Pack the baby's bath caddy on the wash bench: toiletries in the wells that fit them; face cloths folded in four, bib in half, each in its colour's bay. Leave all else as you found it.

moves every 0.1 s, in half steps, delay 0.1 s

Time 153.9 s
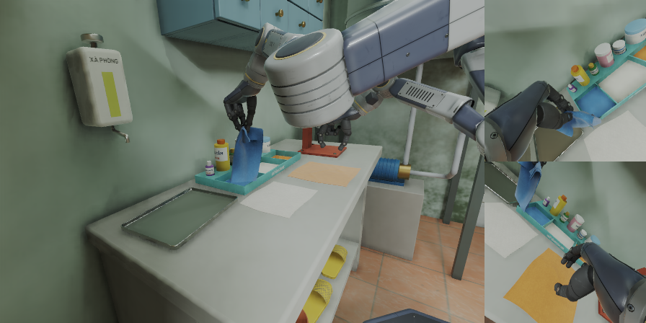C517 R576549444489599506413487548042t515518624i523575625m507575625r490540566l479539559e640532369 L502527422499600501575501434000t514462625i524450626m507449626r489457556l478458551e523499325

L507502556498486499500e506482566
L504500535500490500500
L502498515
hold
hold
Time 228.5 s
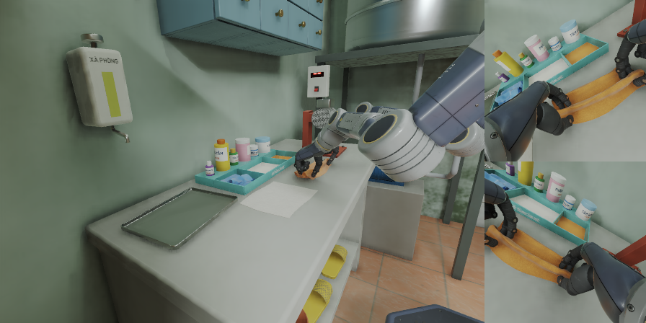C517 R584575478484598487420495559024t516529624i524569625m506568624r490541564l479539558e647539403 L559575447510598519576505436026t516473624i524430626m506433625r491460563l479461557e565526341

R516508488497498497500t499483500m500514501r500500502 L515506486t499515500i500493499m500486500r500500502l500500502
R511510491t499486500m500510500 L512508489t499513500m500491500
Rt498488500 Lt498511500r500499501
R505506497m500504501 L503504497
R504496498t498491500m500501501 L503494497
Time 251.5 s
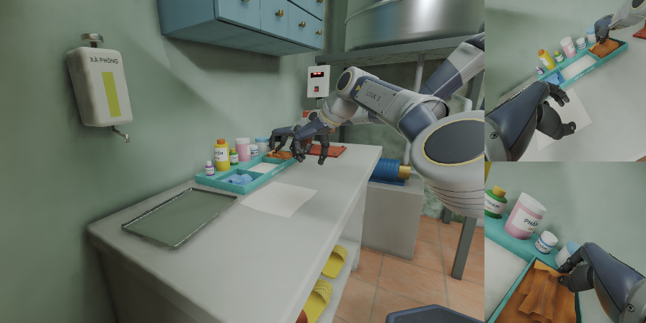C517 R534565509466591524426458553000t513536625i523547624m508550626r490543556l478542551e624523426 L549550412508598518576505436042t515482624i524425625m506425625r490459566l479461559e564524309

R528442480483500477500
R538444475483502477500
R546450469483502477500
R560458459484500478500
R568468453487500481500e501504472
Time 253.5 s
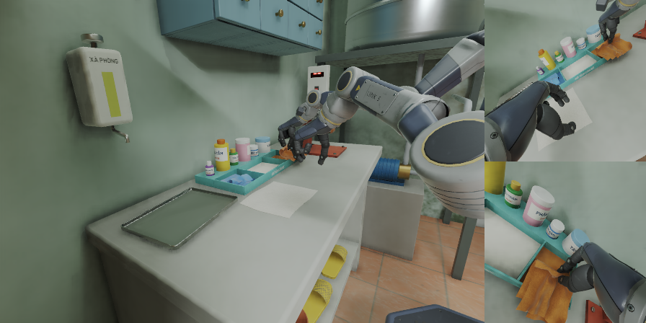C517 R545563501493600505419492559000t513536625i523547624m508550626r490543556l478542551e618518423 L549550412508598518576505436042t515482624i524425625m506425625r490459566l479461559e564524309

R476522519509500514500
R477520517509500514500
R478516516509500514500
R485510514508500509500
R491506508505500507500
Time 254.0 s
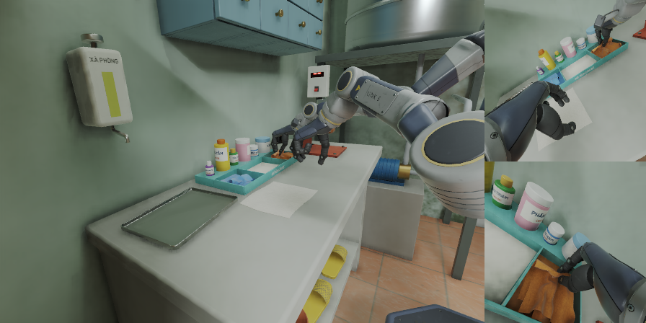C517 R537569507480597514421476557000t513536625i523547624m508550626r490543556l478542551e619518429 L549550412508598518576505436042t515482624i524425625m506425625r490459566l479461559e564524309

R497502503
R501500498502500501500
R503498500
hold
hold
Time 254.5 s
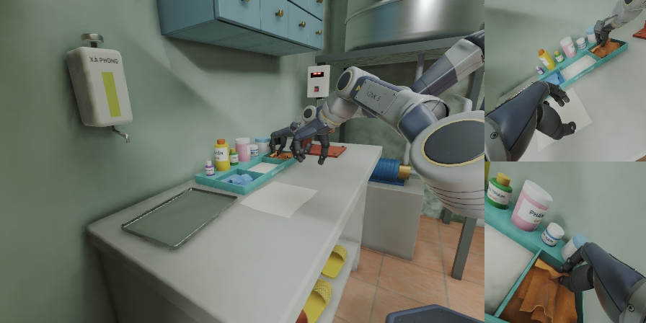C517 R536570508479596516422473557000t513536625i523547624m508550626r490543556l478542551e620518429 L549550412508598518576505436042t515482624i524425625m506425625r490459566l479461559e564524309

hold
R501498498
R501496498
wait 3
R501504498503500505500t504522493i498495498m497491495
R500510497506500511500t503512496i500504501m498498497r500500503l501498502
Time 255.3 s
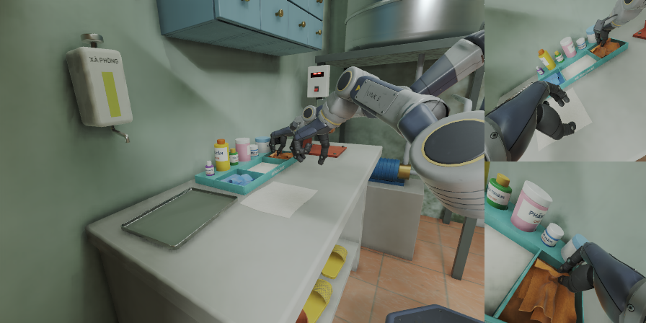C517 R535570508477596517422471556000t513536625i524547625m508550626r490543556l478542551e620519429 L549550412508598518576505436042t515482624i524425625m506425625r490459566l479461559e564524309

R501508498508500509500t502502499i500508500m499507499r500498504l500499504
R502500501506500508500t502497499i501513501m499510499r500497508l500498505
R500492500506500508500i501515501m499509500
R500484500506500508500i500508499r500499505l500500502e501502493
R500474500505500507500i499501499m500501500l501500502
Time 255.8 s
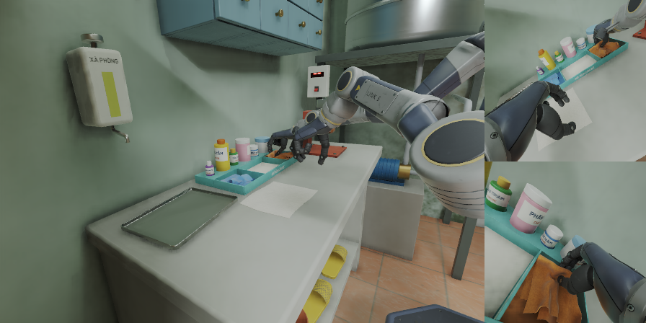C517 R534570508470593522425463554012t515534624i524562626m506560625r490540564l478539556e622521428 L549550412508598518576505436042t515482624i524425625m506425625r490459566l479461559e564524309

R501466498503500505500
R511454491500500500500i500498500m500499500l500500502
R524446484494500492500l500500502
R534450477488500484500
R535460475484500478500
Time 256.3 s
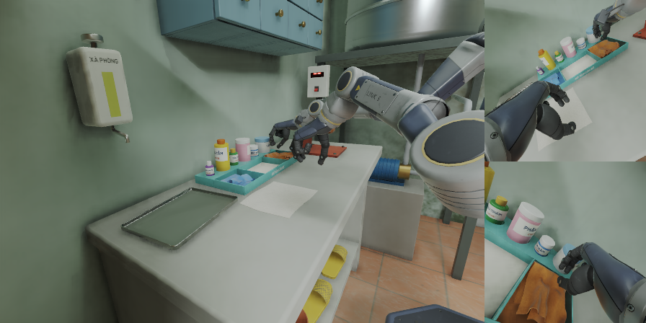C517 R539558505473594520424466555012t515533624i524560625m506560625r490540566l478539559e621522421 L549550412508598518576505436042t515482624i524425625m506425625r490459566l479461559e564524309

R524478484489500485500
hold
R503500500498500499500
hold
R504496498t500495500i500506500m500505500 L501500498500504500500t500504500i500496500m500495500
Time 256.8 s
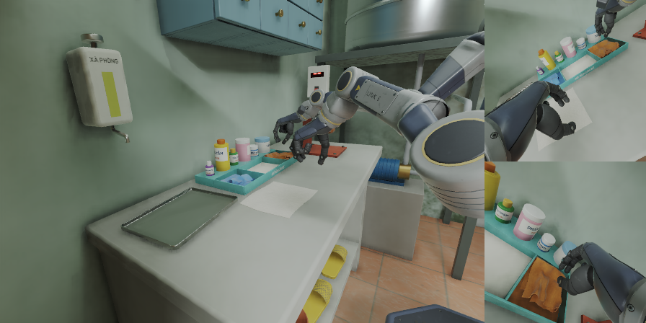C517 R542555503479597515422474557012t515533624i524560625m506560625r490540566l478539560e620520420 L549550412508598518576505436042t515482624i524425625m506425625r490459566l479461559e564524309

R518490492498496499500t500486500i500514500m500514500 L491506498497522503500
R534486485498492496500t500486500i500514500m500514500 L480514496498540506500m500497500
R543482482498492496500 L474518496498548506500
R543484482497492497500 L474520496498550506500
R543484482497492497500e508510488 L474518496499550507500
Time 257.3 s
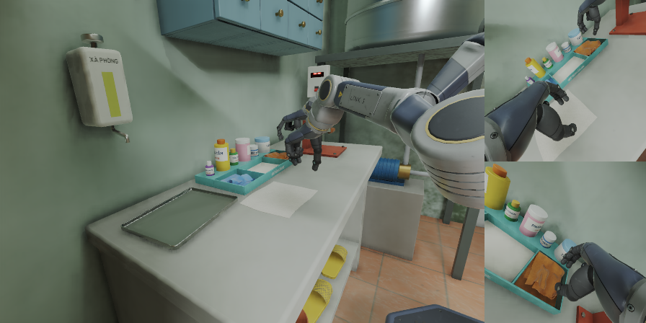C517 R550552499481597513418477553041t515519624i524575625m506575625r490540566l478539560e623524417 L543555411509599512549506413050t515486624i524421625m506421625r490459566l479461559e558515304

R541484480498490496500 L474518499499550507500
R540484482498490496500 L474518499498550506500
R541486483497492495500 L476518497498550506500
R541484483495492496500 L477516499499550507500
R540484482497492497500 L476514500499550507500
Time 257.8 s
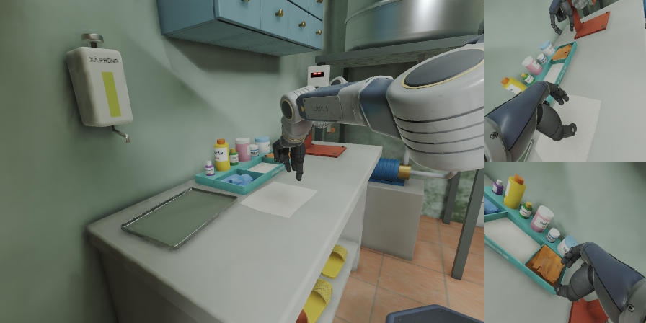C517 R561547494483598509413481546042t515518624i524575625m506575625r490540566l478539560e627527415 L535560410507600505502505400050t515486624i524421625m506421625r490459566l479461559e551507307

R540484482498492496500 L476514500498550506500e482488542
R540486485498490496500 L476516500496552507500e481488549
R542486486497490497500 L474518499498552509500e485492553
R540488485495492496500 L477520499499550507500e487492555
R539488486498492496500 L480522498499544507500
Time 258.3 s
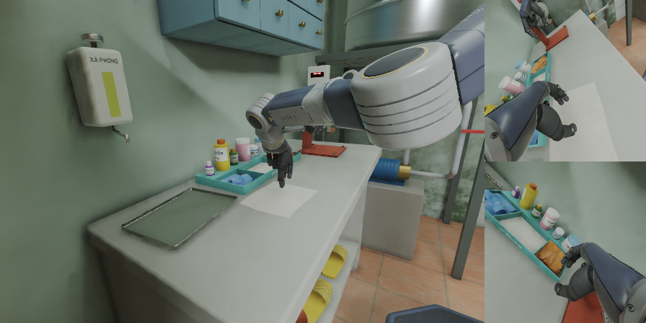C517 R572544489486599506409485539042t515518624i524575625m506575625r490540566l478539560e630530414 L528565410503600501455502411050t515486624i524421625m506421625r490459566l479461559e547504320

R536488489497494497500 L486526498498538506500
R529488491498496499500 L490526499499524504500
R521492492 L496526499499510502500
R515494492 L500524500
R512494495498500499500 L503524500
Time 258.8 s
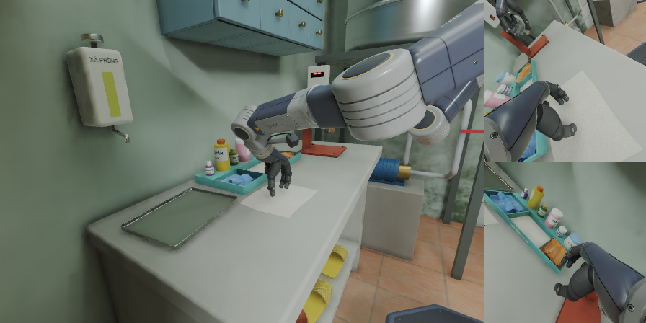C517 R579541487487599505408486535042t515518624i524575625m506575625r490540566l478539560e632532414 L525573410500600499438500421050t515486624i524421625m506421625r490459566l479461559e546505329

R511494496 L501520498
R510496498 L501514498
hold
L501508498i500500501m500499501
hold
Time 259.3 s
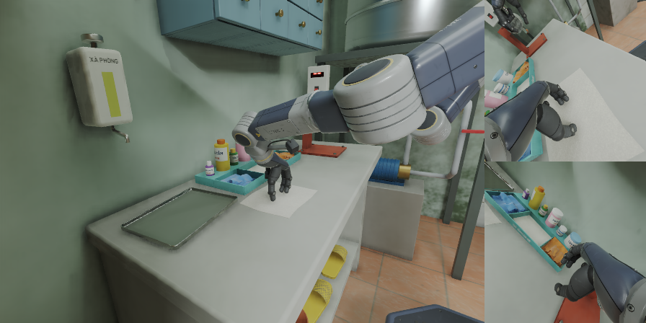C517 R581541486488599505407487536042t515518624i524575625m506575625r490540566l478539560e632532415 L525575410500600500439500421050t515486624i524421625m506421625r490459566l479461559e547506330

hold
hold
hold
L498508493499500502500t500495500i500505500m500505500
L496508489
L493510486t500495500
